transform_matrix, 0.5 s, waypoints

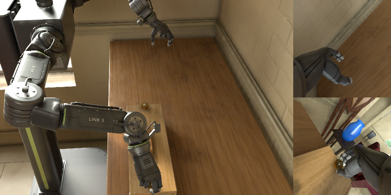R 404 -602 111, 0 0 -100, 38 -92 0, 20, tips 10 23 104, 20 57 105, 5 54 104, -9 36 47, -18 35 43. L 510 112 193, 0 0 -100, -99 12 0, 60, tips 12 -3 104, 20 -75 106, 6 -76 105, -8 -34 55, -18 -33 50. Base. Camera 349 -1167 893, 6 78 -62, 100 -7 0
right matrix: 0.923 0.385 -0.002 0.404 0.385 -0.923 0.000 -0.602 -0.002 0.000 -1.000 0.111; gripper: 0.020; thumb: 0.010 0.023 0.104; index: 0.020 0.057 0.105; middle: 0.005 0.054 0.104; ring: -0.009 0.036 0.047; little: -0.018 0.035 0.043
left matrix: -0.120 -0.993 0.003 0.510 -0.993 0.120 -0.003 0.112 0.003 -0.004 -1.000 0.193; gripper: 0.060; thumb: 0.012 -0.003 0.104; index: 0.020 -0.075 0.106; middle: 0.006 -0.076 0.105; ring: -0.008 -0.034 0.055; little: -0.018 -0.033 0.050
base: 0.000 0.000 0.000

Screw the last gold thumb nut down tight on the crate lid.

right matrix: 0.907 0.421 -0.003 0.407 0.421 -0.907 0.001 -0.602 -0.003 -0.002 -1.000 0.111; gripper: 0.026; thumb: 0.010 0.020 0.104; index: 0.020 0.061 0.105; middle: 0.005 0.058 0.104; ring: -0.009 0.036 0.046; little: -0.018 0.034 0.043
left matrix: -0.120 -0.993 0.003 0.510 -0.993 0.120 -0.004 0.113 0.004 -0.003 -1.000 0.193; little: -0.018 -0.033 0.049
